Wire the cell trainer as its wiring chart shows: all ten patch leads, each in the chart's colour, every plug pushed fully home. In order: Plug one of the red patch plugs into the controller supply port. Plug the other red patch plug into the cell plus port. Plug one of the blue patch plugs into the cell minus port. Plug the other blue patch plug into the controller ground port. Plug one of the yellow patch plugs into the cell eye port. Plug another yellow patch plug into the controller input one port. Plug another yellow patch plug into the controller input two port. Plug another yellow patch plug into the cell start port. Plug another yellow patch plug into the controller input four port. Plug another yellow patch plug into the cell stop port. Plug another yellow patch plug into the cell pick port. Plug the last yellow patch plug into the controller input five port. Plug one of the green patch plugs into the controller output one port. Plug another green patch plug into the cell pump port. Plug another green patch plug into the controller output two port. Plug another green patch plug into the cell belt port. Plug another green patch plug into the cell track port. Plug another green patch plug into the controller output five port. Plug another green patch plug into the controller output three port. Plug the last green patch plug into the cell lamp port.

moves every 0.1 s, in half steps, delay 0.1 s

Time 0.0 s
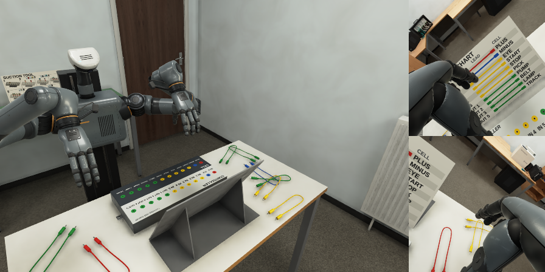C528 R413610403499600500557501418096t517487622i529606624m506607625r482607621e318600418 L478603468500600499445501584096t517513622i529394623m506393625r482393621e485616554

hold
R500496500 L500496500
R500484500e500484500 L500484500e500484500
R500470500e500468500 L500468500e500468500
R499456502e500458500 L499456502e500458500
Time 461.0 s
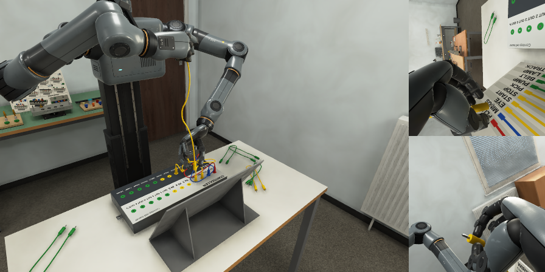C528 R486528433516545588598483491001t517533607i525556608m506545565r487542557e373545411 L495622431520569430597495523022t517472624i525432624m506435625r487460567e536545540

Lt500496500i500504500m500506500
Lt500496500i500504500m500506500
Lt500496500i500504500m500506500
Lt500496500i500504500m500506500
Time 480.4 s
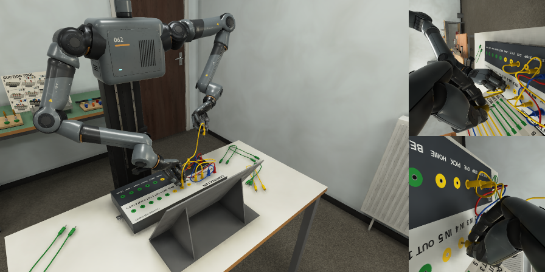C528 R476668464559576475535504593004t517536624i524555625m506558625r486543557e361593453 L501628510524568431595499531005t517466624i524445624m506444625r487458558e525518595

Rt501513496i500495498m500493497
Rt502521492i499491496m500489495r500499501
Rt503527489i499488495m500486493r500499500
hold
R502502501r500500499
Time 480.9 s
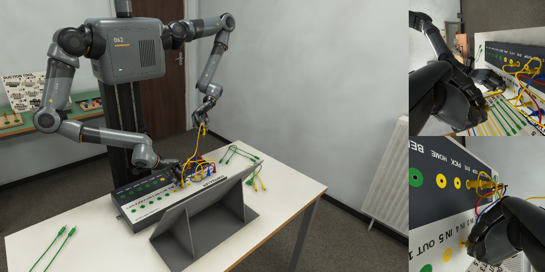C528 R476668464559576475535504593002t517537623i524553624m506558625r487542557e361593453 L501628510524568431595499531005t517466624i524445624m506444625r487458558e525518595

R502506501
R502508501
R500508500
R500508500
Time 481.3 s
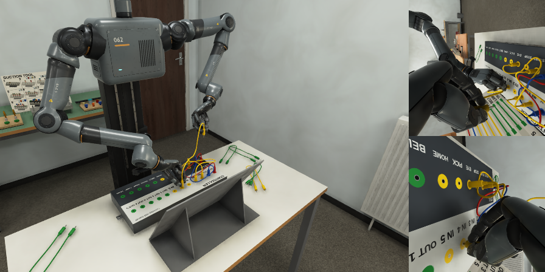C528 R476669464559576474535504593002t517537624i524553624m506558625r486542557e362593453 L501628510524568431595499531005t517466624i524445624m506444625r487458558e525518595

R500510500
R501512498
R501512498
R501514498
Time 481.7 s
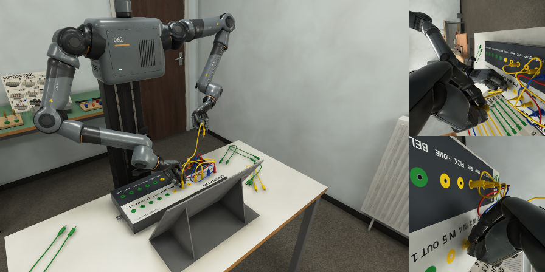C528 R476669464560576474535504593002t516537624i524553624m506558625r486542557e362593453 L501627510524568431595499531005t517466624i524445624m506444625r487458558e525518595

R501514498
R501514498
R501512498
R501512498
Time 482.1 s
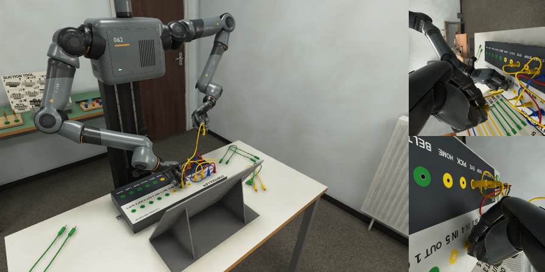C528 R476670464560576475535504593002t516537624i524553624m506558625r486542557e362594453 L501628510524568431595499531005t517466624i524445624m506444625r487458558e525518595

hold
hold
L504500498499500502500
hold
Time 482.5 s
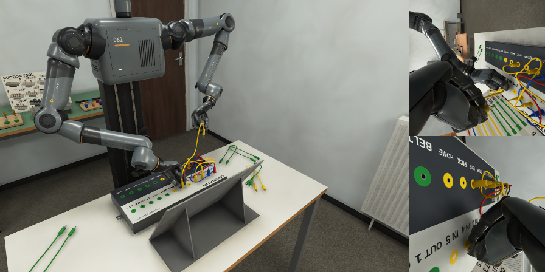C528 R476670464560576474535504593002t516537624i524552624m506558625r486542556e363593453 L501627510524568431595499531005t517466624i524445624m506444625r487458558e525518595

L501502498
hold
hold
R500510500 L503500499
R500508500
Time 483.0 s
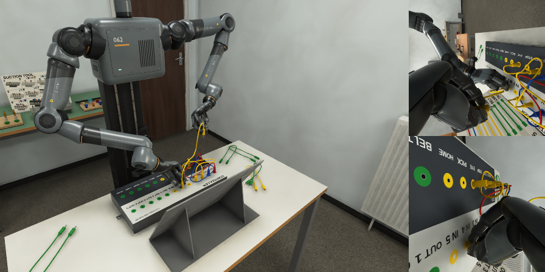C528 R476670464560576474535504593002t516537624i524552624m506558625r486542556e363593453 L501628510523568430595500531005t517466624i524445624m506444625r487458558e525518594

R500506500
R502504501
R502502501
hold
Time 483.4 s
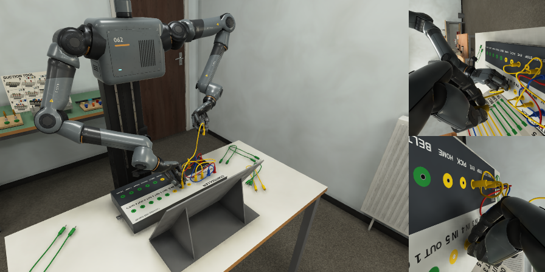C528 R476670464559576474535504593002t516537624i524553624m506558625r486542557e362594453 L501628510523568430595500531005t517466624i524445624m506444625r487458558e525518595

R502502501t503518493i500496498m500491495r500500502
Rt501502498i501506500m500501498r500498506
Rt500491500i501512501m500508499r500498507
Rt500489500i501514501m500509499r500499506
Rt500489500i501511501m500508500r500500505
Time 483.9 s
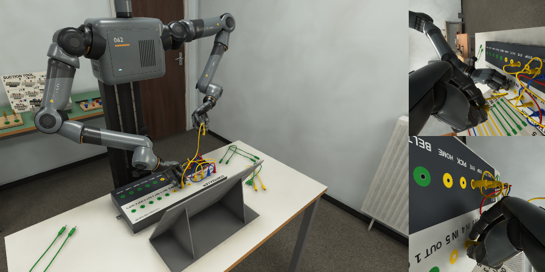C528 R476670464559576475535504593012t517533623i525559624m506562624r487540563e362594453 L501628510523568430595500531005t517466624i524445624m506444625r487458558e525518595

Rt500495500i501509501m500503500
Rt500499500i501507501r500500503
hold
hold
hold
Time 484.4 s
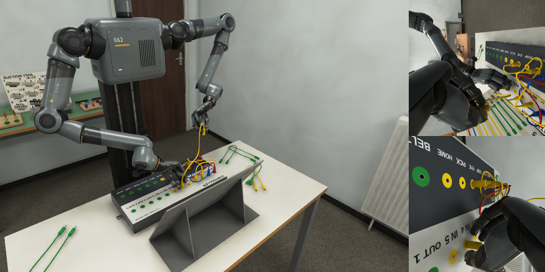C528 R476670464559576475535504593025t517526623i525567624m506567624r487540567e362594453 L501628510523568430595500532005t517466624i524445624m506444625r487458558e525518595

R490492505t500501500
R479478508i500504501 Lt501493498
R473462509i500499500e460492511
R468454511i500497500r500500499
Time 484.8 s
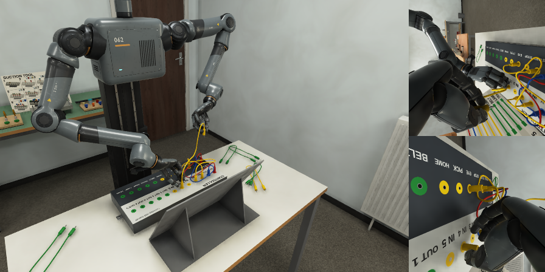C528 R473667465559576475535504593026t517526623i526571625m506567624r487541568e359593454 L501628510523568430595500531005t517466624i524445624m506444625r487458558e525518595

R472450511i500496500
R479452511
R490470505
Le496504507
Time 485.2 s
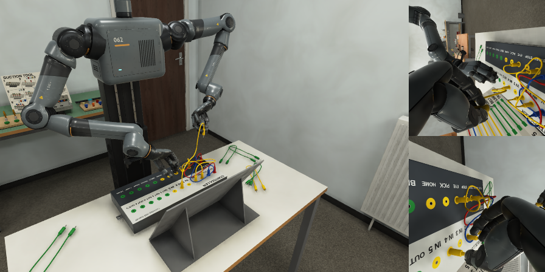C528 R468657467559576475535504593024t517527623i525567625m506567624r487541567e351590455 L501628510523568430595500531005t518466624i524445624m506444625r487458558e525518595

hold
Le493506512
hold
Le493508512
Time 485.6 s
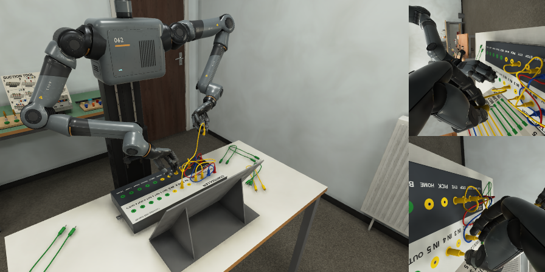C528 R468656467559577475535504593024t517527623i525567625m506567624r487541567e350590455 L501628510523568430595500531005t518466624i524445624m506444625r487458558e524519596

hold
Le492508514
L501500498498500499500
Le490512513
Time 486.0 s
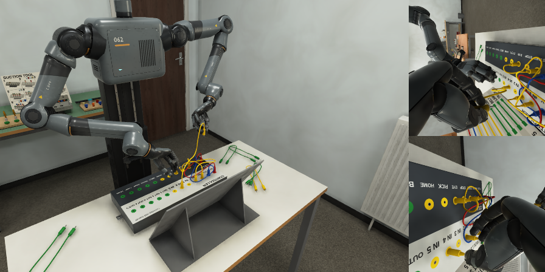C528 R468656467559576475535504593024t517527623i525567625m506567624r487541567e350590455 L501628510523568431595500532005t518466624i524445624m506444625r487458558e522521598

L499498497e490510517
Le488512516
Le489512514
Le488512516
